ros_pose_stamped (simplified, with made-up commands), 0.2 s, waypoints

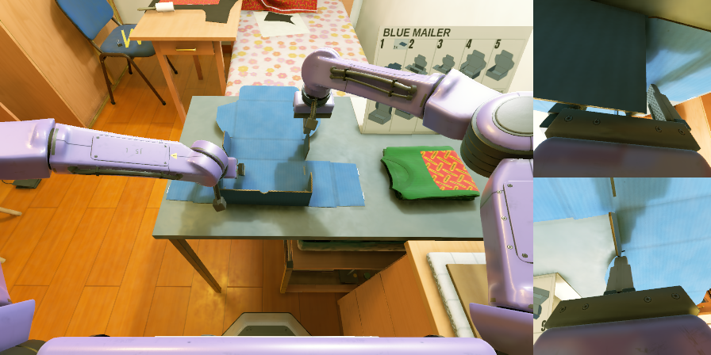R 645 -117 75, 19 0 -98, 0 100 0, 0. L 531 119 20, 55 -2 -84, 3 100 0, 91. Base. Head 0 55. Camera 119 -1 571, 58 0 -82, 0 -100 0
right_pose: {position: {x: 0.6454, y: -0.1170, z: 0.0754}, orientation: {x: -0.001, y: 0.996, z: 0.002, w: 0.093}}
right_gripper: {position: 0.0000}
left_pose: {position: {x: 0.5310, y: 0.1187, z: 0.0204}, orientation: {x: 0.013, y: 0.958, z: -0.005, w: 0.287}}
left_gripper: {position: 0.0908}
base: {forward: 0.0000, left: 0.0000, turn_left: 0.000}
head: {pan: 0.001, tilt: 0.959}

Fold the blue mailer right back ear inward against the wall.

right_pose: {position: {x: 0.6398, y: -0.1161, z: 0.0765}, orientation: {x: -0.002, y: 0.996, z: 0.001, w: 0.086}}
left_pose: {position: {x: 0.5325, y: 0.1210, z: 0.0057}, orientation: {x: 0.007, y: 0.958, z: -0.002, w: 0.286}}
base: {forward: -0.0001, left: 0.0000, turn_left: 0.001}
